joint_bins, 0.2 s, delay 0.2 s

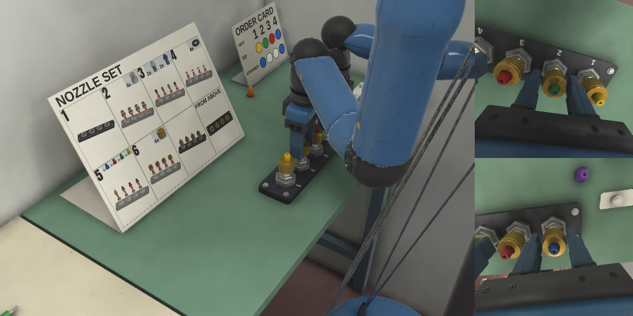R joints -17 -15 113 0 -98 -166, 328 -138 67, 0 0 -100, 6 -100 0, 42. L joints -42 -3 102 0 -99 47, 329 -9 68, 0 0 -100, -9 100 0, 42. Torso joints 831. Base. Camera -109 891 812, 44 -65 -62, -82 -57 1

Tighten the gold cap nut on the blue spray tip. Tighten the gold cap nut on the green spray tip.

128 128 128 128 128 128 64 128 128 128 128 128 128 66 128 128 128 128
